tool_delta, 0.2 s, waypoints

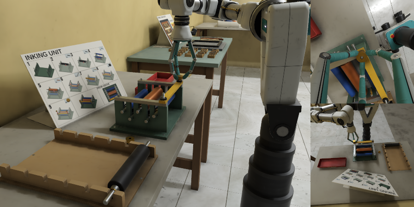R 100 300 1063, 0 100 0, 27 0 -96, 23, tips 0 -18 199, 14 8 199, -16 10 199. Camera 457, 0 37 93, 100 0 0

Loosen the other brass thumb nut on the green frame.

R499501498500500434485t500520493i476487490m525486489
